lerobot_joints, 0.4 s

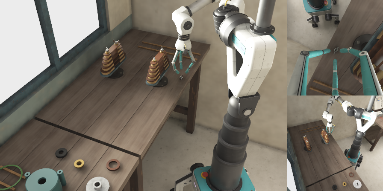R joints 77 126 -104 135 -103 66 -132, 140 -443 58, -1 0 -100, 79 -61 -1, 39, tips 0 -26 199, 22 13 199, -23 13 200. Torso joints 369. Base. Camera 576 948 1051, -12 -77 -63, -98 17 -3
{"j1.pos": 77.0, "j2.pos": 125.9, "j3.pos": -104.0, "j4.pos": 134.9, "j5.pos": -102.7, "j6.pos": 66.1, "j7.pos": -131.9, "grip.pos": 23, "thumb_x.pos": 0.0, "thumb_y.pos": -26.0, "thumb_z.pos": 199.4, "index_x.pos": 22.3, "index_y.pos": 12.9, "index_z.pos": 199.2, "middle_x.pos": -23.0, "middle_y.pos": 13.4, "middle_z.pos": 199.7, "t1.pos": 369.3, "forward.pos": 0.0, "left.pos": 0.0, "turn_left.pos": 0.0}

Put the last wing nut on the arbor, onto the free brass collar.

{"j1.pos": 77.9, "j2.pos": 124.8, "j3.pos": -106.5, "j4.pos": 134.2, "j5.pos": -104.7, "j6.pos": 64.9, "j7.pos": -130.8, "grip.pos": 23, "thumb_x.pos": 0.0, "thumb_y.pos": -26.2, "thumb_z.pos": 199.4, "index_x.pos": 22.6, "index_y.pos": 13.0, "index_z.pos": 199.3, "middle_x.pos": -23.3, "middle_y.pos": 13.6, "middle_z.pos": 199.7, "t1.pos": 369.8, "forward.pos": 0.3, "left.pos": 0.1, "turn_left.pos": 0.0}
